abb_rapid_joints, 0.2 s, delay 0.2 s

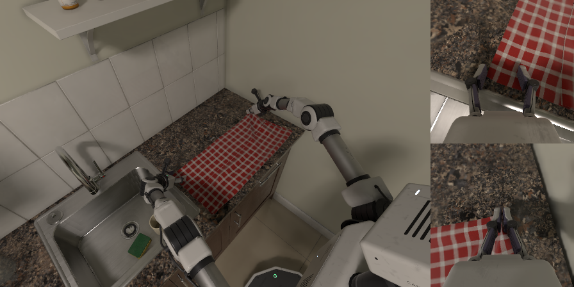R joints 108 31 48 21 -18 -41, 789 -592 952, 67 -12 -73, -18 -98 0, 4. L joints 97 -10 36 59 -52 83, 778 -17 927, 22 -71 -67, -95 -30 1, 62. Torso joints 675. Camera 232 249 1835, 46 -45 -76, -72 -69 -3
T_ROB_R: MoveAbsJ [107.9,31.4,48.0,21.4,-18.2,-41.4], vmax, fine, tool0;
T_ROB_R: g_MoveTo 3.6;
T_ROB_L: MoveAbsJ [97.2,-9.8,36.0,58.6,-52.1,83.5], vmax, fine, tool0;
T_ROB_L: g_MoveTo 62.0;
Set_torso [674.7];

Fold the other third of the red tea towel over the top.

T_ROB_R: MoveAbsJ [107.8,31.3,47.7,21.4,-18.4,-41.3], vmax, fine, tool0;
T_ROB_R: g_MoveTo 5.4;
T_ROB_L: MoveAbsJ [99.3,-10.0,40.8,60.9,-50.7,80.3], vmax, fine, tool0;
T_ROB_L: g_MoveTo 43.7;
